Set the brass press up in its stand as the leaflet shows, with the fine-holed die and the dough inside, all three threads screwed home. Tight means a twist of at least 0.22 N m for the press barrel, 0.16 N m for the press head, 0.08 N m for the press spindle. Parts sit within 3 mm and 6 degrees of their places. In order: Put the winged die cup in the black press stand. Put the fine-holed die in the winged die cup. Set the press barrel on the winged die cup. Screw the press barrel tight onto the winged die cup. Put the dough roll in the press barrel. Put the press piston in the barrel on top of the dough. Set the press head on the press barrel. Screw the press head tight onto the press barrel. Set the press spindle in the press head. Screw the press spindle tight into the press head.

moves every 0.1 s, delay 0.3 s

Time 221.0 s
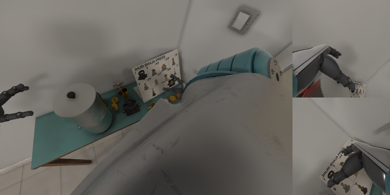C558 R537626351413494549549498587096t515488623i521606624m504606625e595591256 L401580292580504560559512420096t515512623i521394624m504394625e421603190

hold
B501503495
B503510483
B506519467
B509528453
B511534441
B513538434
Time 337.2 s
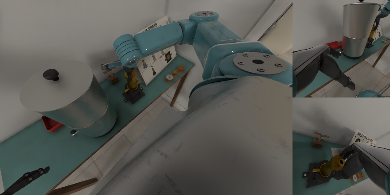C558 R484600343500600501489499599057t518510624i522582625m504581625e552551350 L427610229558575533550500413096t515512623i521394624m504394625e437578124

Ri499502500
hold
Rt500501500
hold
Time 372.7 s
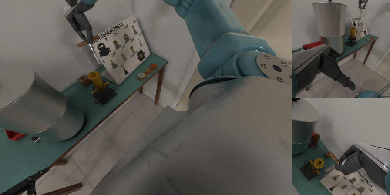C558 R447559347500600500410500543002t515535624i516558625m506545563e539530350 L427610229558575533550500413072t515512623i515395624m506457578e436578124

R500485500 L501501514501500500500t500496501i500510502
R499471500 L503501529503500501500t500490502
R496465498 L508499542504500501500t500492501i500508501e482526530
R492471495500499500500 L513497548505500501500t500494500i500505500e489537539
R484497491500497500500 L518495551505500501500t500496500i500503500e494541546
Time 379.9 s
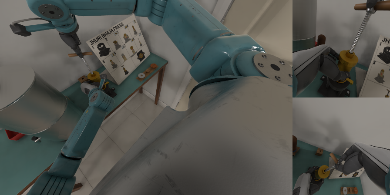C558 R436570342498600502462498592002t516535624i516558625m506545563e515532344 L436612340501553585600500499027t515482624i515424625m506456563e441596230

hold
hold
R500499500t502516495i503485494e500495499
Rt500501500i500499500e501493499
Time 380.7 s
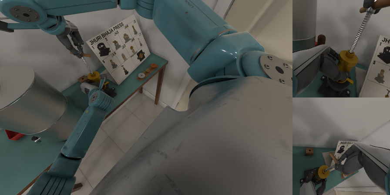C558 R436569342499600502496498600004t516533624i516559625m506545563e508524339 L436612340501553585600500499027t516482624i515424625m506456563e441596230

Rt500492500i500509500m500499504
Rt500492500
Rm500499508
R500499500m500500505
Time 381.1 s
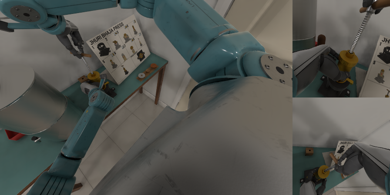C558 R437569342499600502495498600007t516531624i515561625m506545562e508524339 L436612340501553585600500499027t516482624i515424625m506456563e441596230

R501491501m500501504e502489498
R504483504t500503501i500498500m500500504e504481497
R510487511499500499500t500504501i500495500e511487503
R515498517t499504500e516498506
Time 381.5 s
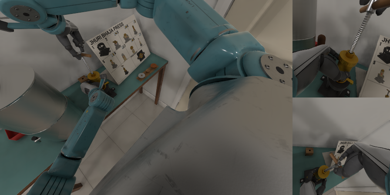C558 R437569341499600502495498600018t516523624i516570625m506544570e508524339 L436612340501553585600500499027t516482624i515424625m506456563e441596229

R514511514499500499500t499505500i499495500m500500501e514505508
R510517506499500499500t500505500i500495500
R505514501t500504500i500495500
Rt500503500i501495500
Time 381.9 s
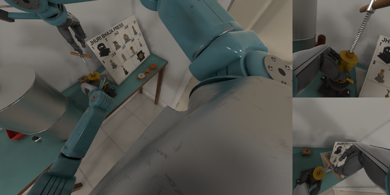C558 R440566346500600501496499600013t516527625i516566625m506543574e512520340 L436613340501553585600500499027t516482624i516424625m506456563e441596230

Rt500504500i501495500
Rt500504500i501495500
Rt500504500i500495500
Rt500504500i500495500
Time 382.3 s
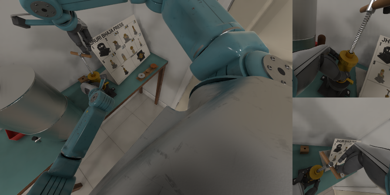C558 R443570347500600500495500600004t515533624i516560626m506544574e514522342 L436613340501553585600500499027t515482624i515424625m506456563e441596229

R501500499t500504500i501495500
R504500493t500504500i501496499
R507500485t500505500
R502500474500498501500t500507498i501493498
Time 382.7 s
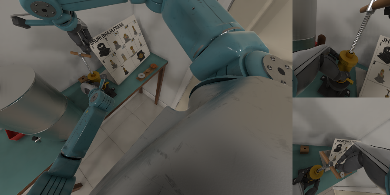C558 R443571347501600500496500600000t515537624i516554626m506544574e514522342 L436613340501553585600500499027t515482624i515424625m506456563e441596230

R492501467500495501500t500505499i500498500m500500499e487492492
R477501472500493500500t501510497i501492498e478486484
R467500484500493499500t503525489i504477489m500500497
R465501503500493500500t504532484i506470483m500500497
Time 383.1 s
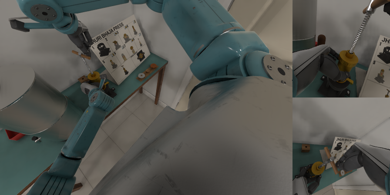C558 R444570341500600500495500600000t515540625i517550625m506544574e514522342 L436613340501553585600500499027t515482624i515424625m506456563e441596229

R470501521500493500500t504532483i506469482m500500497
R486501534500493500500m500500497
R503501537500493501500m500500497
R522501530500494501500m500500497
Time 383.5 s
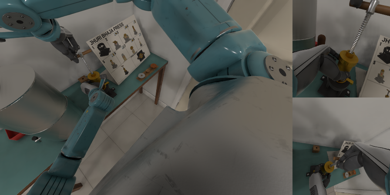C558 R433571335500600500485500599000t514543624i517550625m506544571e505519336 L436613340501553585600500499027t516482624i516424625m506456563e441596230

R534500517500494501500t507527487i505472485m500500497
R536500497500493500500t508529485i506469483m500500497
R531500480500493500500i506470483m500500497
R515501468500493500500t505513495i502486494m500501498
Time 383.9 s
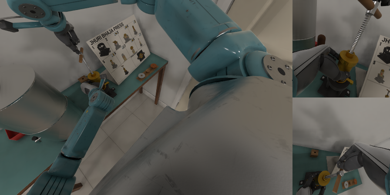C558 R432571348500600500475500597000t511544623i517550625m506544568e510521340 L436613340501553585600500499027t516482624i516424625m506456563e441596229

R498501464500493500500t505503500i500497499m500500502
R479502470500493499500t507520492i504479490m500500503
R467502482500494499500t506526488i505473486m500500501e470497487
R464501502499494500500t505524489i505475488
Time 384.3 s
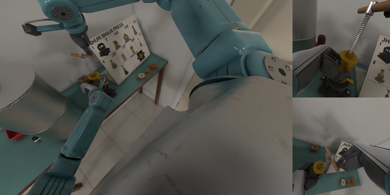C558 R444571342499600501466499594000t511544623i517550625m506544564e522521345 L436613340501553585600500499027t515482624i515424625m506456563e441596229

R469500520499493500500t507526487i505474486m500501498
R485501533500493500500
R502501537501493501500t507510497i502490496m500500501
R521500531500493501500t509529485i506469481m500499500
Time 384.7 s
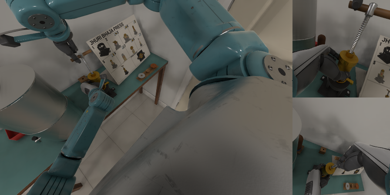C558 R433572334500600500457500590000t510544623i517549625m506544566e512521340 L436613340501553585600500499027t516482624i515424625m506456563e441596230

R534500519500493501500t509527487i505473485m500500499e539500515
R536500498500493500500t506509497i500492496
R532501481500494500500t509521489i504481487m500500501
R516502469500496500500m500499500
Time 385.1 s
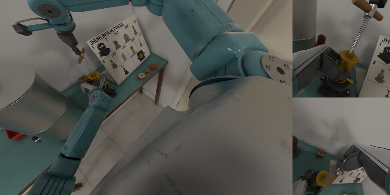C558 R432572348500600500448500585000t510544623i519547624m506544565e517524343 L436613340501553585600500499027t515482624i515424625m506456563e441596229

R499501464i504481487m500500499
R480501469t506490505i497515506m500499502
R468501481t506490505i497514506m500499505
R465501501t507491504i498513505m500499506e468498488
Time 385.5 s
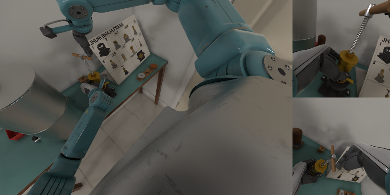C558 R444572342499600501441499581000t509553620i519536619m506545565e528523347 L436613340501553585600500499027t515482624i515424625m506456563e441596229

R468501518t510522489i504480488m500500501e478500491
R483501531t511523488i505478486m500500497
R500501537t511524487i505479485m500500497
R520501532t507490504i497516506m500500497
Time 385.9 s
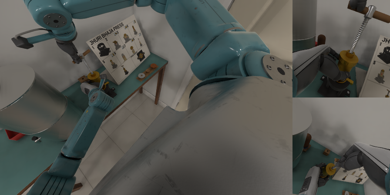C558 R433573334500600500441500581000t508549622i518541622m506544569e516523343 L436613340501553585600500499027t516482624i515424625m506456563e441596230

R532500519t507489505i497517507m500499501
R536501500t510520490i503486491m500499502
R532501483t510523488i504480487m500499500e525497506
R518501469t510521489m500500497e506494500
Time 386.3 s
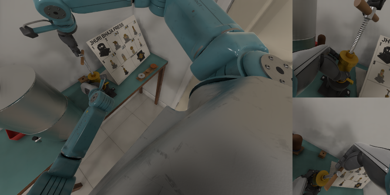C558 R432574348500600500441500581000t509553619i520536619m506545567e518525344 L436613340501553585600500499027t515482624i516424625m506456563e441596229

R501501463m500500497e487493495
R481500468t507488505i497517507m500499499
R469501480i497517507m500498503
R465502500m500498505
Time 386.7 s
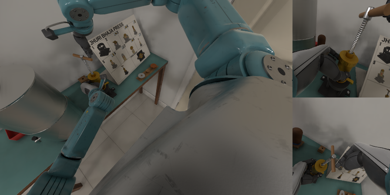C558 R444574342499600501441499581000t509554619i520534618m506545567e528524347 L436612340501553585600500499027t515482624i516424625m506456563e441596229

R468501518t510521490i504481488m500500501
R482501531t510522489m500500497
R498500536t510523488i504482487m500500497
R518500532t506490505i497516507m500500497e522500509
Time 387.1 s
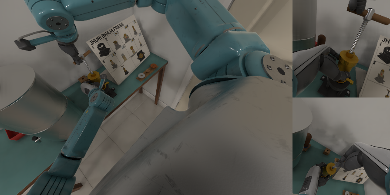C558 R434574334500600500441500581000t508550621i519539621m506544569e516523343 L436613340501553585600500499027t516482624i515424625m506456563e441596230

R531501520t506491505i497515507m500499500
R536501501t506491504i497514505m500499503
R533501484t510522489i504480487
R519501470t511523488m500500499
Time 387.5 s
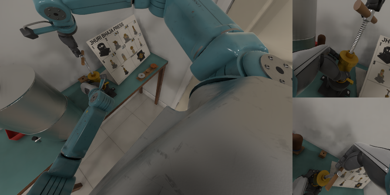C558 R431574347500600500441500581000t509552620i519537620m506545567e518525344 L436613340501553585600500499027t515482624i515424625m506456563e441596229

R502501464t510522488i504480487m500500497 Lt505468490i504533490m500499500
R483501468t506490504i497515506m500500497e472493491
R470501479m500499501
R465501498m500499504
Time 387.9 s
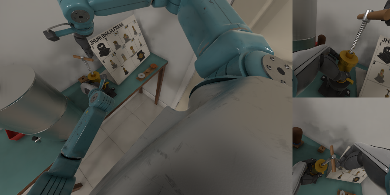C558 R444575343499600501441499581000t509553620i520535619m506544568e528525347 L436613340501553585600500499027t515482624i515424625m506456563e441596229

R467501516t510523488i504480487m500499501
R481501530m500500497
R496500536m500500497
R509500531m500500497 Lt501470491i503535489
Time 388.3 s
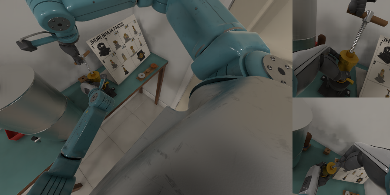C558 R434574334500600500441500581000t508549621i519540621m506544568e517523343 L436612340501553585600500499027t517481624i516424625m506455563e441596230

R514501520t506491505i497515507m500499500e516499506
R511500510t507492504i498514506m500499502
Rt507491504i498513505m500499504
Rm500499504
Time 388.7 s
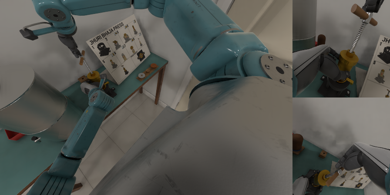C558 R430575347500600500441500581000t509554619i520534618m506545567e517525344 L436612340501553585600500499027t517481624i516423625m506455563e441596229

Rt507493503m500500504
Rm500500503
hold
hold
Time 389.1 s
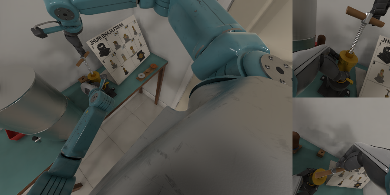C558 R433575349500600500441500580000t508549621i519541622m506544571e520525345 L436613340501553585600500499027t515481624i514424625m506455563e441596230

Rm500500501
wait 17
Ri498509503
hold
hold
Lt502469491
hold
hold
hold
